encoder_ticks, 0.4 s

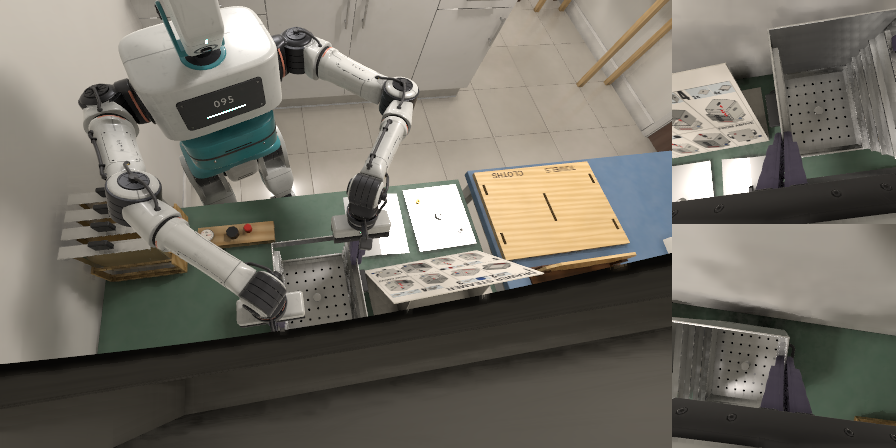R joints 105 2 -115 36 -65 85 -130, 642 -103 249, 8 -2 -100, -34 -94 0, 3. L joints 95 31 -86 82 85 -85 32, 590 141 249, 25 -8 -97, -33 -94 0, 3. Torso joints 371. Base. Camera 748 -73 1056, -31 25 -92, 48 88 8
3239,2069,739,2454,1306,3015,570,3,3126,2400,1074,2983,3014,1085,2412,3,371,0,0,2048

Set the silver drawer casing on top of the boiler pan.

3243,2071,740,2460,1307,3017,572,0,3129,2400,1075,2984,3016,1081,2412,0,371,0,0,2048
